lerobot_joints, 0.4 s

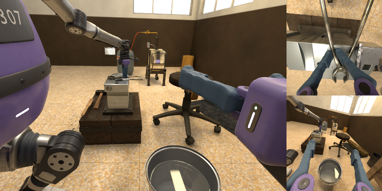R joints 19 21 -11 87 -74 77 -73, 501 -124 492, 9 99 -7, 99 -9 -6, 100. L joints 11 60 -11 43 -112 70 -18, 324 742 254, 0 0 -100, 34 -94 0, 10. Torso joints 5. Camera 373 -298 548, 8 92 -39, 100 -7 3
{"right_j1.pos": 18.8, "right_j2.pos": 20.8, "right_j3.pos": -10.5, "right_j4.pos": 87.4, "right_j5.pos": -73.6, "right_j6.pos": 77.0, "right_j7.pos": -72.8, "right_grip.pos": 100, "left_j1.pos": 10.8, "left_j2.pos": 60.2, "left_j3.pos": -11.3, "left_j4.pos": 42.6, "left_j5.pos": -111.7, "left_j6.pos": 69.6, "left_j7.pos": -18.0, "left_grip.pos": 10, "t1.pos": 5.2}

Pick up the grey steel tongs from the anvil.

{"right_j1.pos": 18.8, "right_j2.pos": 20.8, "right_j3.pos": -10.5, "right_j4.pos": 87.3, "right_j5.pos": -73.6, "right_j6.pos": 77.0, "right_j7.pos": -73.0, "right_grip.pos": 100, "left_j1.pos": 7.2, "left_j2.pos": 62.1, "left_j3.pos": -7.4, "left_j4.pos": 47.5, "left_j5.pos": -111.8, "left_j6.pos": 72.1, "left_j7.pos": -15.7, "left_grip.pos": 0, "t1.pos": 5.9}
